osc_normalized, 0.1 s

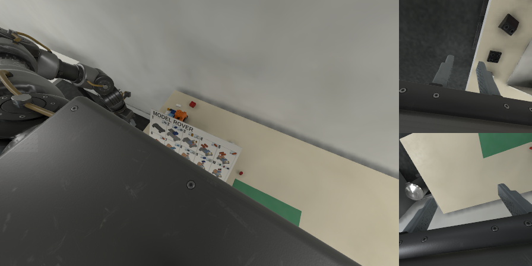R 356 -477 550, 0 0 -100, 0 100 0, 110. L 292 591 100, 0 0 -100, 4 -100 0, 41. Base. Head 32 62. Camera 104 35 830, 40 25 -88, 53 -85 0

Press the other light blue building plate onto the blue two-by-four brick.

[0.000, 0.000, 0.000, 0.000, 0.000, 0.000, -1.00, -0.120, -0.099, -0.023, 0.003, -0.001, -0.022, 0.25, 0.000, 0.000, 0.000, 0.000, 0.000]
